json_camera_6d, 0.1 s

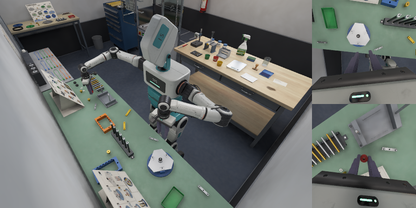R -608 -115 1526, 0 70 71, 8 71 -70, 29. L 41 176 984, 0 71 71, -82 -41 40, 38. Base. Camera 1935, 0 -70 -71
{"right": {"position": [-0.608, -0.115, 1.526], "rotation": [0.997, -0.055, 0.056, 0.078, 0.708, -0.702], "gripper": 0.029}, "left": {"position": [0.041, 0.176, 0.984], "rotation": [-0.571, 0.581, -0.580, -0.821, -0.406, 0.402], "gripper": 0.038}, "base": [0.000, 0.000, 0.000]}

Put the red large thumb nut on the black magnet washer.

{"right": {"position": [-0.602, -0.112, 1.520], "rotation": [0.995, -0.070, 0.071, 0.100, 0.707, -0.701], "gripper": 0.000}, "left": {"position": [0.041, 0.176, 0.984], "rotation": [-0.571, 0.581, -0.580, -0.821, -0.406, 0.401], "gripper": 0.038}, "base": [0.000, 0.000, 0.000]}
